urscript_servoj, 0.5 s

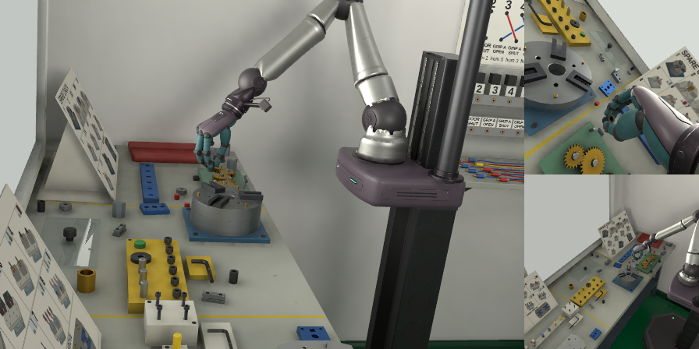R joints 68 38 60 118 -31 13 -17, 495 -57 114, 0 0 -100, 92 39 0, 10, tips 15 33 124, 23 57 125, 6 59 125, -11 43 56, -22 42 51. Torso joints 705. Base. Camera 830 1627 631, -26 -92 -30, -97 23 11
servoj([1.1885, 0.6623, 1.0546, 2.0677, -0.5415, 0.2319, -0.2927])
rq_move(228)
set_thumb([0.015, 0.033, 0.124])
set_index([0.023, 0.057, 0.125])
set_middle([0.006, 0.059, 0.125])
set_ring([-0.011, 0.043, 0.056])
set_little([-0.022, 0.042, 0.051])
set_torso([0.705])
set_base([0.000, 0.000, 0.0000])

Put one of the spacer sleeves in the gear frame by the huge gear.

servoj([1.1875, 0.6645, 1.0096, 2.1135, -0.5582, 0.1777, -0.2979])
rq_move(255)
set_thumb([0.014, 0.043, 0.121])
set_index([0.022, 0.053, 0.124])
set_middle([0.006, 0.054, 0.122])
set_ring([-0.011, 0.044, 0.056])
set_little([-0.021, 0.042, 0.051])
